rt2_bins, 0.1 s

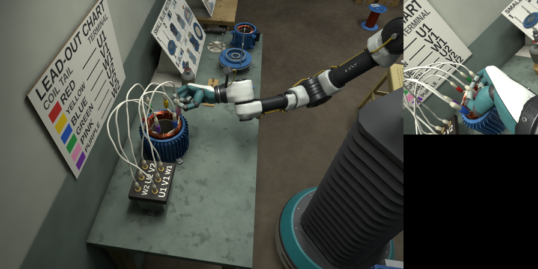R 622 -456 200, 96 17 -23, 17 -99 -2, 0, tips 19 36 106, 19 56 108, 6 45 63, -10 43 56, -22 42 51. Base. Camera 888 214 911, -31 -56 -77, -88 48 0

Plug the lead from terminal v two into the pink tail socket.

0 128 128 127 128 128 128 255 128 128 128 128 128 128 128 128 128 128 128 128 128 128 128 128 128 128
